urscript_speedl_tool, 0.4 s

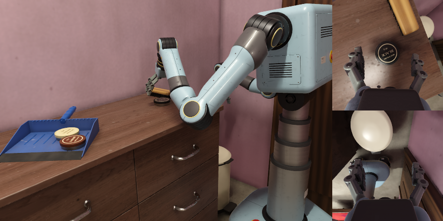R 328 495 1596, 6 100 -6, 70 0 72, 104. L -32 288 1189, -14 88 45, 95 -1 32, 104. Camera 1150, -1 30 95, 100 4 0

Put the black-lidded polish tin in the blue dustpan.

speedl(in_tool([0.000, 0.000, 0.000, 0.00, 0.00, 0.00]), a=5) # right
rq_move(0) # right
speedl(in_tool([-0.022, 0.001, 0.051, 0.02, 0.01, 0.01]), a=5) # left
rq_move(1) # left
